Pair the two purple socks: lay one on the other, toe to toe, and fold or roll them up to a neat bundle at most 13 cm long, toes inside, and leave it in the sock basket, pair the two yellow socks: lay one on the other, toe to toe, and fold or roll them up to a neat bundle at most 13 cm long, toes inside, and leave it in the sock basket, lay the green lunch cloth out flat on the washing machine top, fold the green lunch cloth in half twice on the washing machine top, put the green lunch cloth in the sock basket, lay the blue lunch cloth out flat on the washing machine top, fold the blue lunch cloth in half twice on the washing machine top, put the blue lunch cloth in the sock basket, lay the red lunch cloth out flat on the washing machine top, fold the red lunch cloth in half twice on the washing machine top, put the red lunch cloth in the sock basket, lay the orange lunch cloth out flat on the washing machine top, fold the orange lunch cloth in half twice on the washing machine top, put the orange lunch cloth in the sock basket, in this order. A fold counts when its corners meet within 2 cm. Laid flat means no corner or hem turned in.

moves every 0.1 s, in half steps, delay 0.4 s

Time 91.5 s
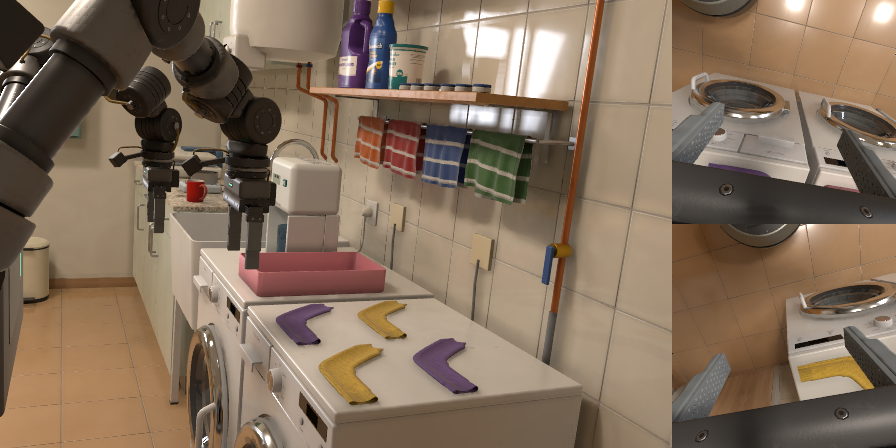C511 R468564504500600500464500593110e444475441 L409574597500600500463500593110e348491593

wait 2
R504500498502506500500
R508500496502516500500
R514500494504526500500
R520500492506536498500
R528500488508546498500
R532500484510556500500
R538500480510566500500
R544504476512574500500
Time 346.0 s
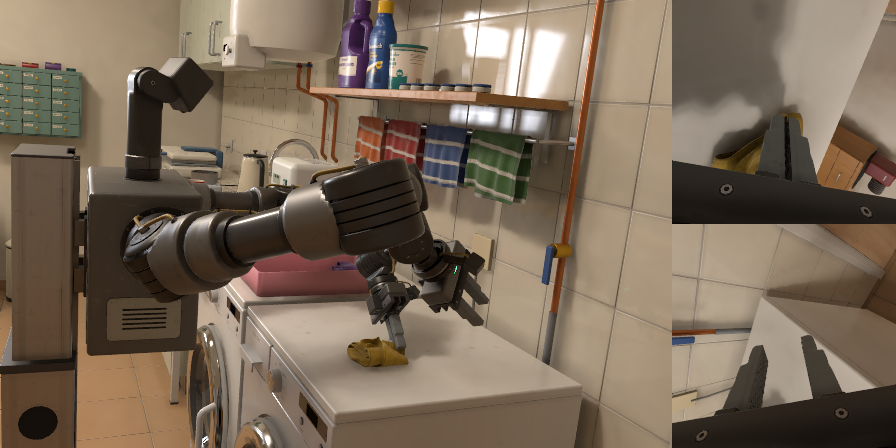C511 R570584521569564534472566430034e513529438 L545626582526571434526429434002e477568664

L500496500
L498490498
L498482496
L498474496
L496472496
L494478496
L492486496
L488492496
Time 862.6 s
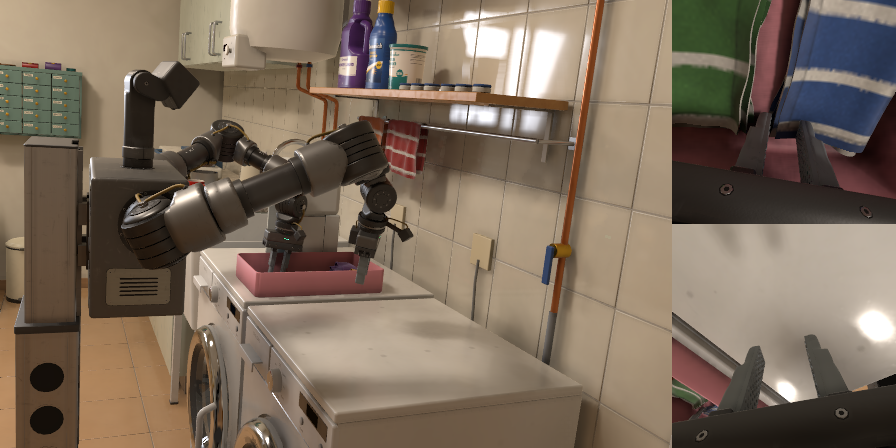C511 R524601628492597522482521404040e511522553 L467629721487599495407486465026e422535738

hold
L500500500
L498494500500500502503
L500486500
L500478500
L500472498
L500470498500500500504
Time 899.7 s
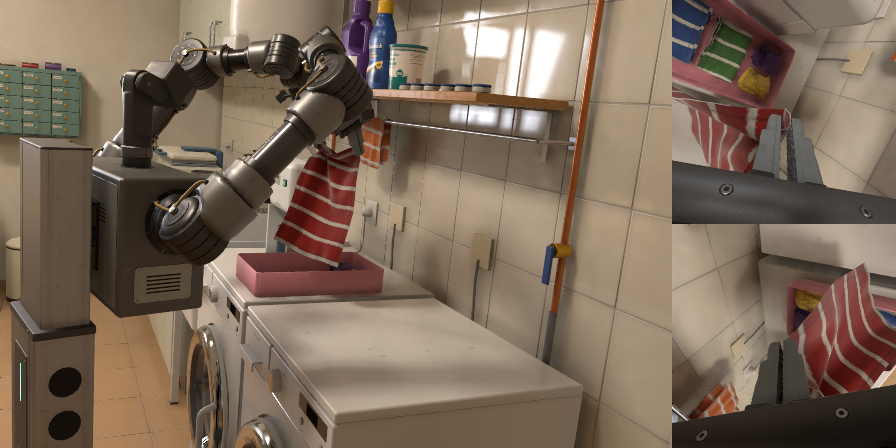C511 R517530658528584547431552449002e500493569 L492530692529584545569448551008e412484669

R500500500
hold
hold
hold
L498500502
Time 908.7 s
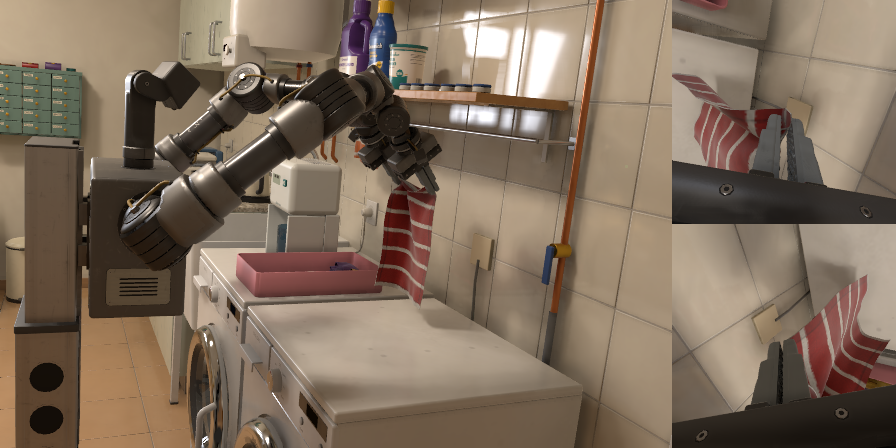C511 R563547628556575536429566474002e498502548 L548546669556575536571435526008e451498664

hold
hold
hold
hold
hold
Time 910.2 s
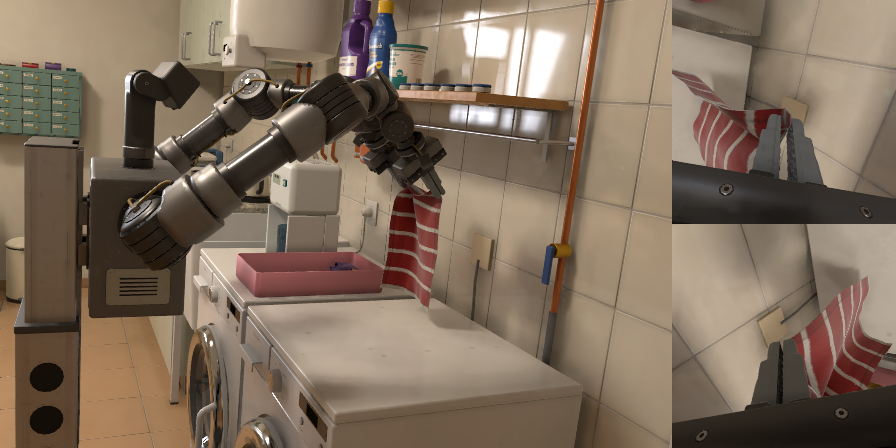C511 R565548628558574536430567475002e499503549 L550548670557574536570433526008e452499665

hold
hold
hold
hold
hold
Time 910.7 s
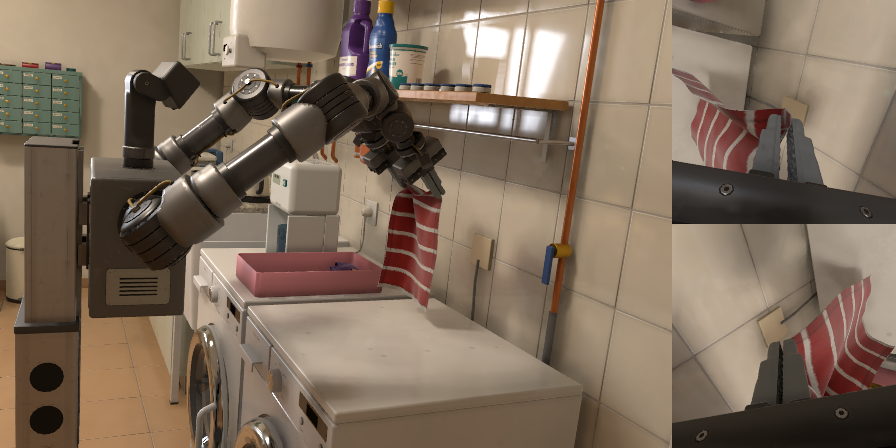C511 R565548628558574536430567475002e499503549 L550548670557574536570433526008e452499665

hold
hold
hold
hold
hold
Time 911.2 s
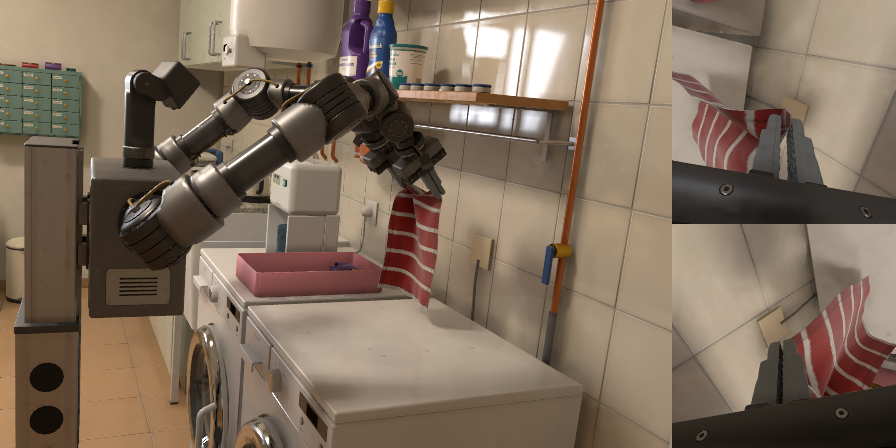C511 R565548628558574536430567475002e499503549 L550548670557574536570433526008e452499665

hold
hold
hold
R496502508 L496502510
R492506520 L492504520
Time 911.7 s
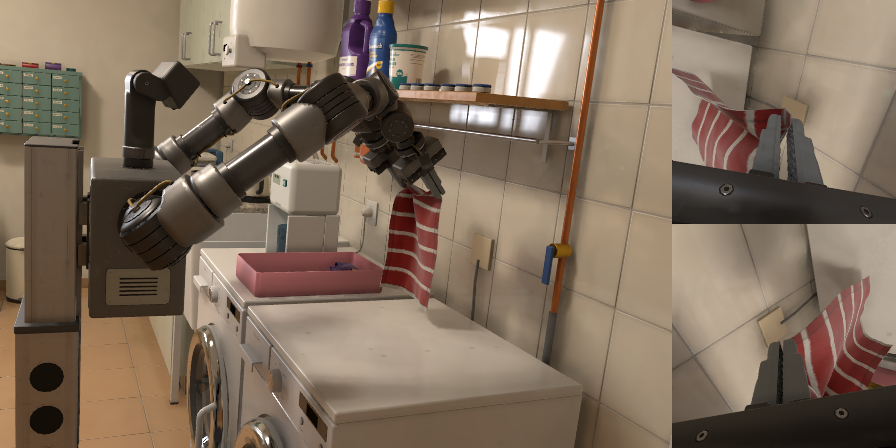C511 R565548628558574536430567475002e499503549 L550548670557574536570433526008e452499665

R488510532 L486508532
R486514540 L484514540
R486516536 L486518538
R488518526 L490520528
R494520510 L494520510
R496522496 L496520496500500502500
R496526486500498502500 L496524486
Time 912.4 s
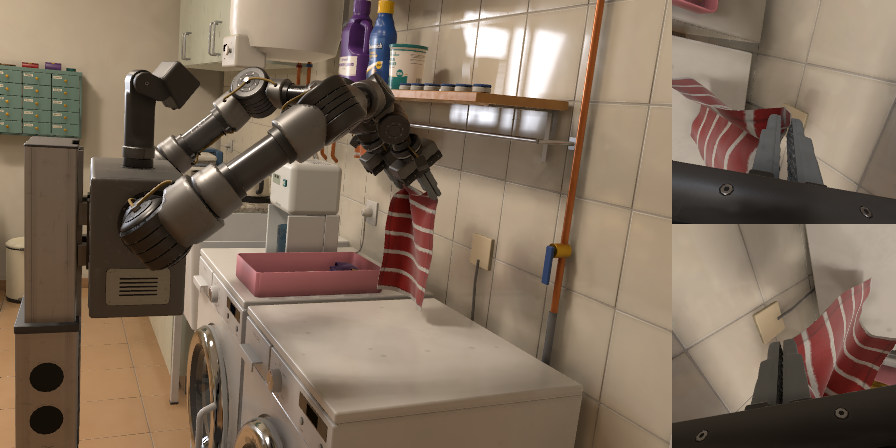C511 R564549634558574536430567475002e499504553 L548549675557573536570433526008e450498671

R494528482 L494528484
R494528482500500502500e508504478 L492530482500500502500
R492526482 L492528480
R492524478500500502500 L492526476498500502500
R492524472498500502500 L492524474498500502500
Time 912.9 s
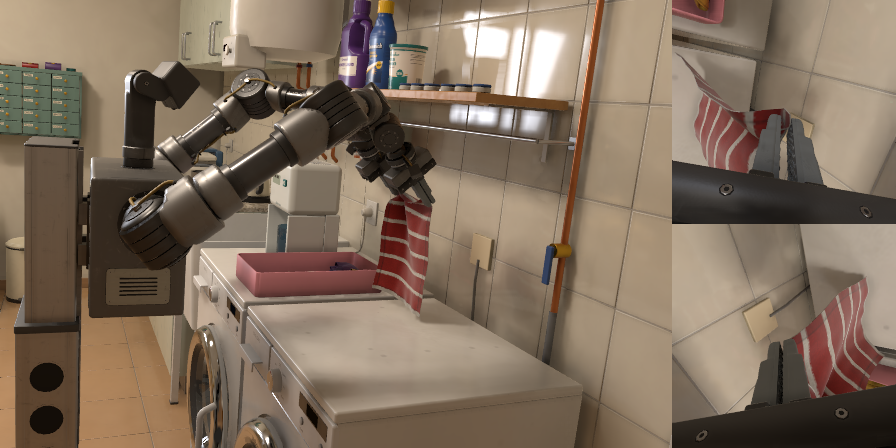C511 R561556636557574536430566474002e501507553 L546555677557574536570434526008e450500676

R494524468 L494522470
R494522466498502502500 L494522466498502502500
R492520468498502504500 L492522466498502502500e504500484
R488522468 L488522468
R484522472498500502500 L484522474498500502500
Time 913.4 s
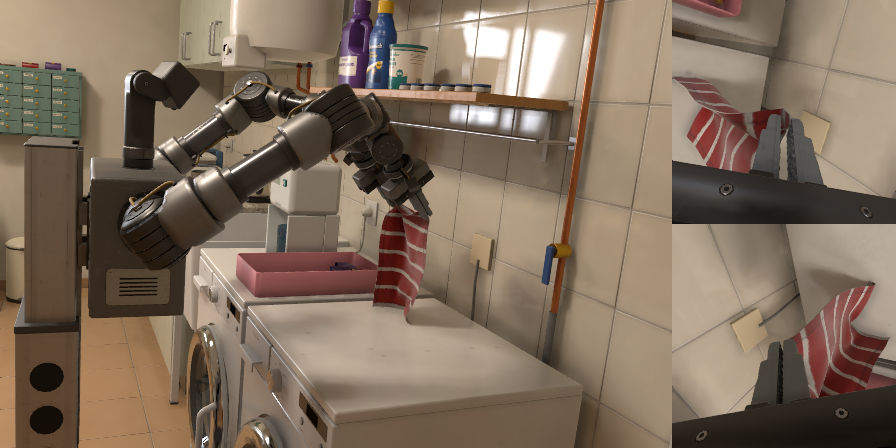C511 R560562630556575535429565474002e503508546 L544562672556575535571435527008e452501675

R482524476498500502500 L480522476498502504500
R476526484496502504500 L474526482498502504500
R466532486496502504500 L466532486496500504500
R456534486496500504500e500498490 L458536486496500504500
R452536482496500506500e500498488 L452536484496502506500
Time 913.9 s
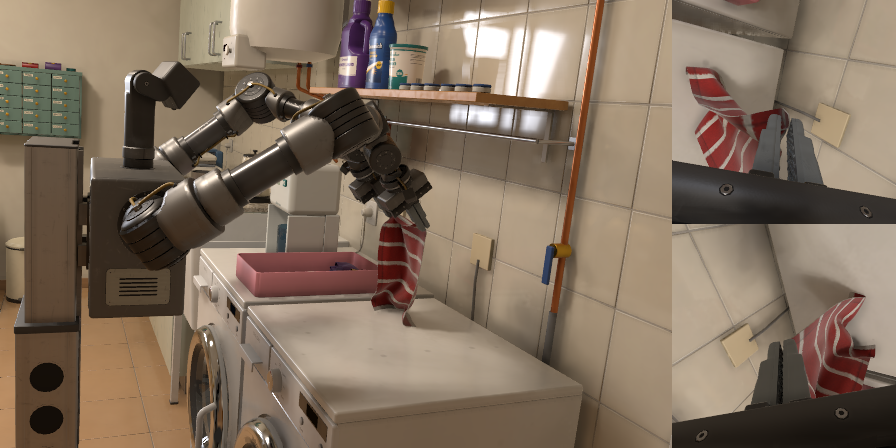C511 R557567623555576534428564474002e504509540 L542567665555576534572436527008e453501672

R454534482496502506500e500500492 L452534482496502506500
R456534484498502506500e502504494 L456532482496500506500
R466526488498500504500 L466526488498500506500
R476518490498500504500 L476518494
L488508496
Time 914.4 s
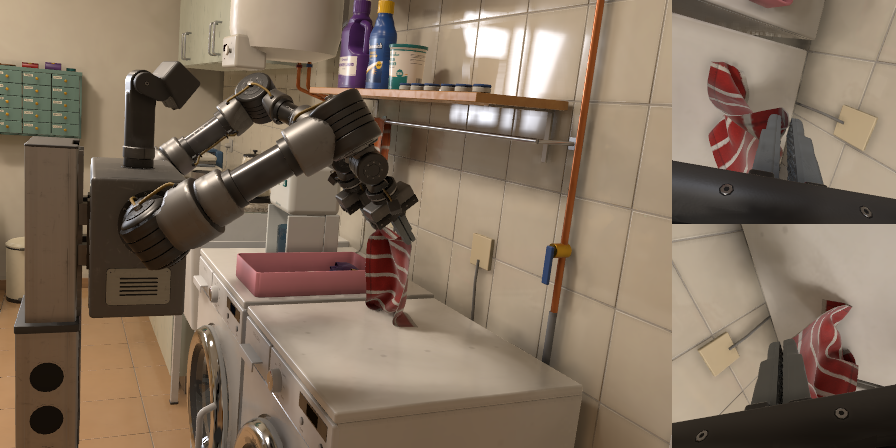C511 R547576618552580531425560472002e505509537 L532576660552579531575440527008e452501676

hold
hold
hold
hold
R498500500
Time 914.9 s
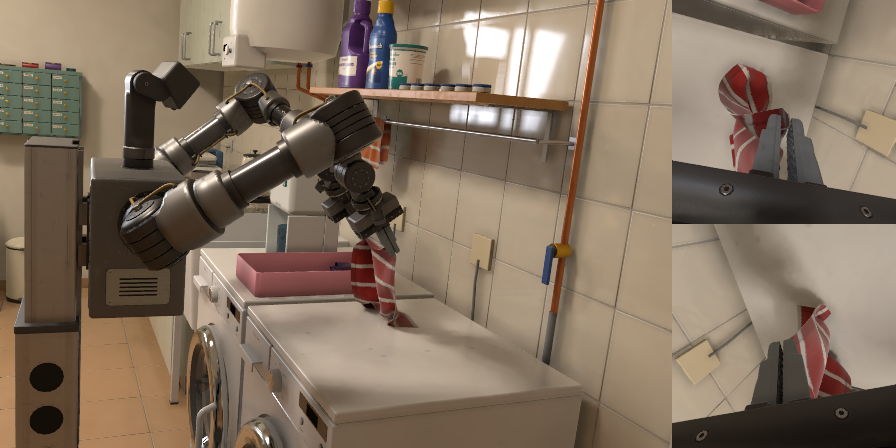C511 R541581616550581530423557472002e505510536 L525581658550581530577443528008e452502677

hold
hold
hold
hold
hold
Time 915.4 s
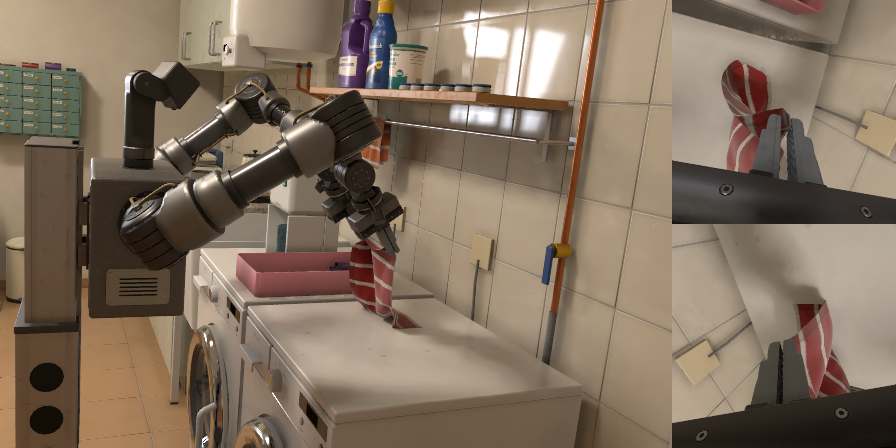C511 R541581616550582530423557472002e505510536 L525581658550581530577443528008e452502677

R494506498 L492506498
R484514496 L482514496498500502500
R470524494498500502500 L470524494
R460532490496500504500 L462532490498500504500
R452542488496502506500 L452542488496500506500e502504506
R448546486496502506500 L448546486496500506500
R448546486496500506500 L446546486496502506500
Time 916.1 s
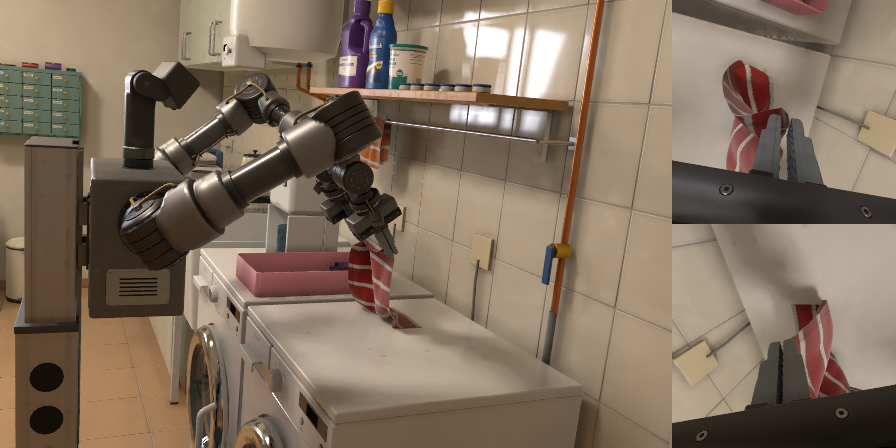C511 R539583615550582530423557472002e506510536 L523583657549582529577443528008e452502678

R448546486496500506500 L446546486496502506500
R448546486496502506500e502506520 L448548486496500506500
R448548486496502506500e500504524 L448548486496500506500
R444552484496500506500 L446550484496502508500
R442554482496500508500 L444552484496502508500
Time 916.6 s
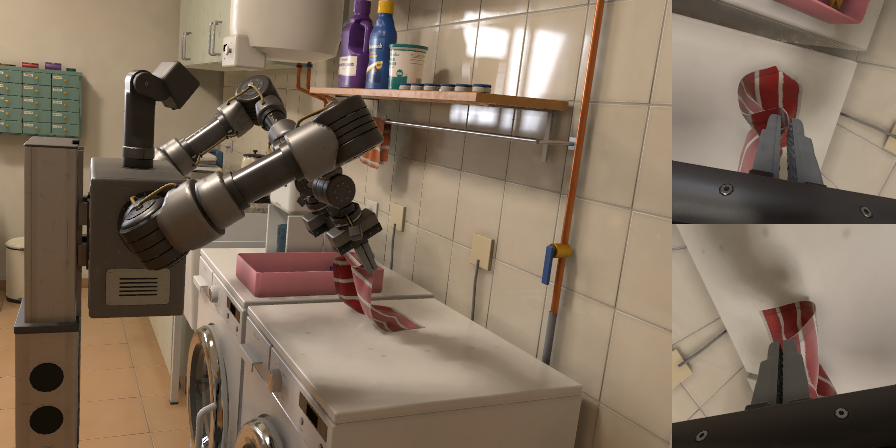C511 R527594612546585527420553470002e507513539 L511594654546585527580447529008e453504680

R442554482494502508500 L442556484496500506500e518518490
R446552484494502506500 L444554484494500506500e518518488
R450548486494500506500 L448548484496502506500
R454542488496500506500 L454540486496502506500
R466532490 L466532490
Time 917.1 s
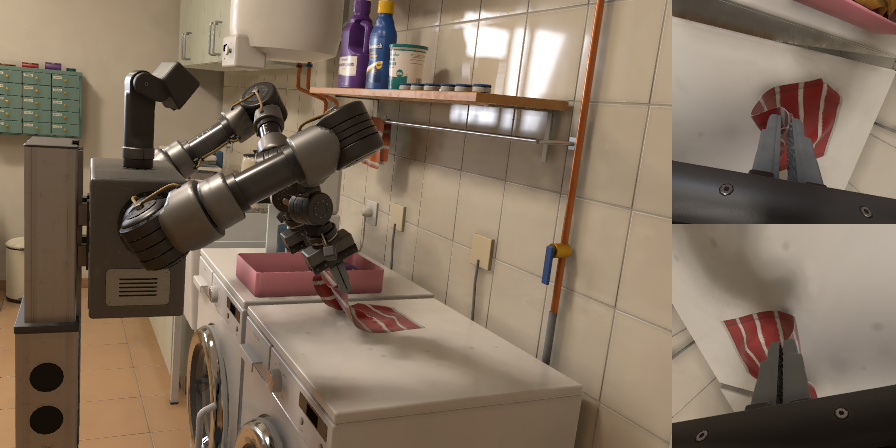C511 R514605609542587524418548470002e508515545 L499605650542588523583452530008e455507680

R478522492498502504500 L478522494498500504500
R490510496
L496502498
hold
L500500500
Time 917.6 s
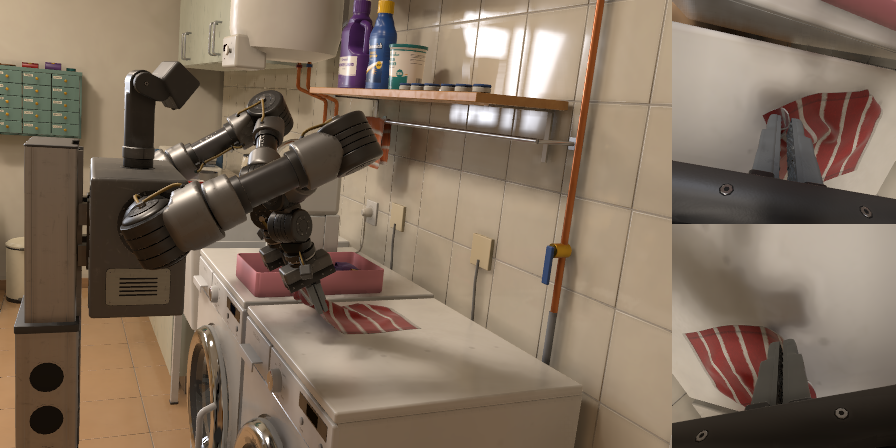C511 R502617605538590520415543469002e508519556 L486617647538590520585457531008e460513676

hold
hold
hold
R500494500 L500492500
R498486498 L498484500
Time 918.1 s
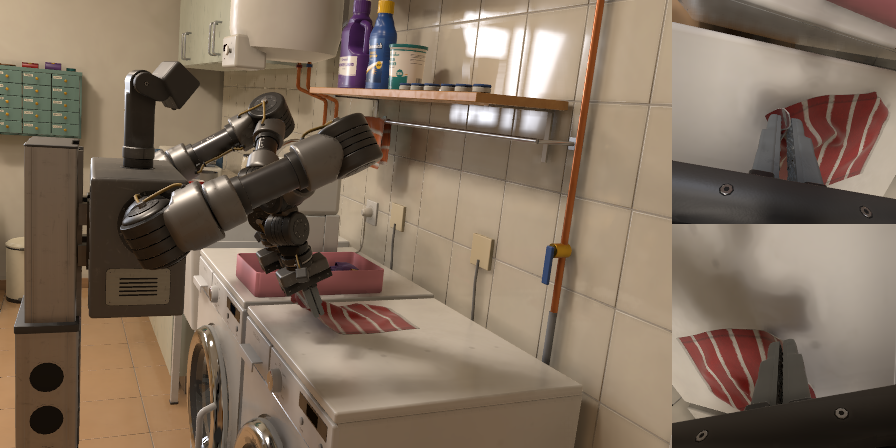C511 R501618605538591520415542469002e508519556 L485618647537591520585458531008e461513677

R498472498 L496472500
R496462498498500498500 L496462498
R496452498 L496452498498500498500
R494444496 L494446500
R494440496e472450470 L492440500
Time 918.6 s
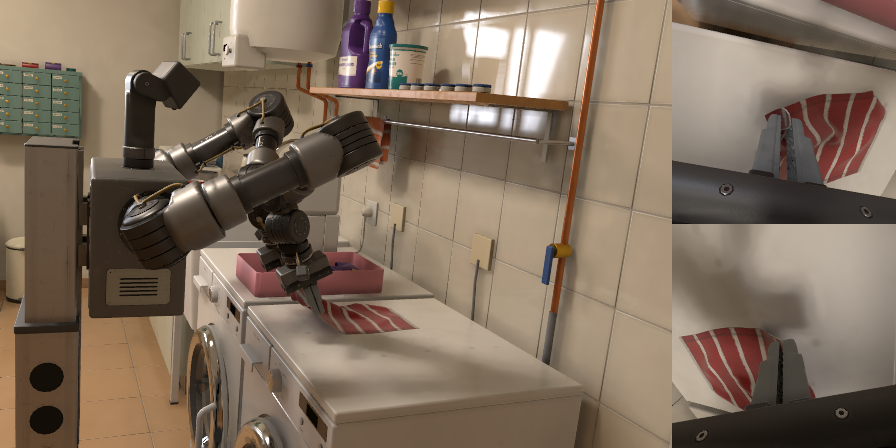C511 R501615605538591520415542469002e507517555 L485615647537591520585458531008e459511677

R494438496e468450470 L492438498500502500500
R494440496498500500500 L492438498
R494440498 L492440498e454460512
R492442496498502500500 L492442498498500500500e454462510
R490444496498502500500 L492444496e456464510
